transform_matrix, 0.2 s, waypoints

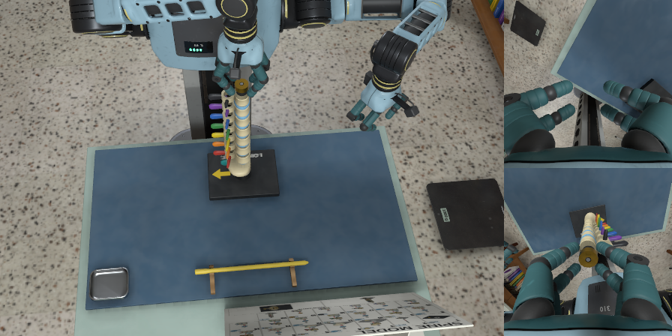R 374 48 357, 2 1 -100, -18 -98 -2, 22, tips 18 -19 131, 19 19 131, -19 19 131, -19 -19 131. L 356 347 180, 0 0 -100, 57 -82 0, 35, tips 18 25 110, 19 -25 110, -19 -25 109, -19 25 109. Base. Camera 1106 1 1219, -53 5 -85, 8 100 1
right matrix: 0.983 -0.182 0.021 0.374 -0.182 -0.983 0.012 0.048 0.019 -0.016 -1.000 0.357; gripper: 0.022; thumb: 0.018 -0.019 0.131; index: 0.019 0.019 0.131; middle: -0.019 0.019 0.131; ring: -0.019 -0.019 0.131
left matrix: 0.820 0.573 -0.003 0.356 0.573 -0.820 0.000 0.347 -0.002 -0.001 -1.000 0.180; gripper: 0.035; thumb: 0.018 0.025 0.110; index: 0.019 -0.025 0.110; middle: -0.019 -0.025 0.109; ring: -0.019 0.025 0.109
base: 0.000 0.000 0.000

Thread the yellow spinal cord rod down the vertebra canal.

right matrix: 0.899 0.438 -0.002 0.373 0.438 -0.899 0.027 0.047 0.010 -0.025 -1.000 0.356; gripper: 0.023; ring: -0.019 -0.020 0.131
left matrix: 0.822 0.569 -0.002 0.356 0.569 -0.822 -0.003 0.347 -0.003 0.001 -1.000 0.180; thumb: 0.019 0.025 0.110; index: 0.019 -0.025 0.109; middle: -0.019 -0.025 0.110; ring: -0.019 0.024 0.109
